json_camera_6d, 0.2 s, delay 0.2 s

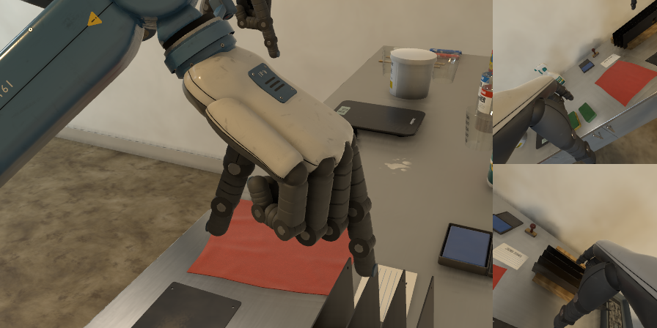R 44 75 551, 1 90 44, 90 19 -39, 96, tips 21 -15 175, 22 143 178, 9 62 106, -14 57 94, -31 56 85. L -15 -236 1091, 0 90 44, -90 -19 40, 96, tips 21 15 175, 22 -143 178, 9 -62 106, -14 -57 94, -30 -55 85. Camera 530, -1 -90 -44
{"right": {"position": [0.044, 0.075, 0.551], "rotation": [0.437, -0.401, 0.805, 0.899, 0.189, -0.394], "gripper": 0.096, "thumb": [0.021, -0.015, 0.175], "index": [0.022, 0.143, 0.178], "middle": [0.009, 0.062, 0.106], "ring": [-0.014, 0.057, 0.094], "little": [-0.031, 0.056, 0.085]}, "left": {"position": [-0.015, -0.236, 1.091], "rotation": [-0.441, 0.397, -0.805, -0.897, -0.193, 0.397], "gripper": 0.096, "thumb": [0.021, 0.015, 0.175], "index": [0.022, -0.143, 0.178], "middle": [0.009, -0.062, 0.106], "ring": [-0.014, -0.057, 0.094], "little": [-0.030, -0.055, 0.085]}}

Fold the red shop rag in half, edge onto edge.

{"right": {"position": [0.043, 0.054, 0.594], "rotation": [0.366, -0.425, 0.828, 0.931, 0.156, -0.331], "gripper": 0.074, "thumb": [0.021, 0.002, 0.177], "index": [0.021, 0.127, 0.178], "middle": [0.008, 0.062, 0.106], "ring": [-0.014, 0.057, 0.093], "little": [-0.030, 0.056, 0.084]}, "left": {"position": [0.009, -0.213, 1.046], "rotation": [-0.414, 0.392, -0.821, -0.910, -0.180, 0.373], "gripper": 0.074, "thumb": [0.021, -0.002, 0.177], "index": [0.021, -0.128, 0.178], "middle": [0.009, -0.062, 0.106], "ring": [-0.014, -0.057, 0.094], "little": [-0.030, -0.056, 0.085]}}
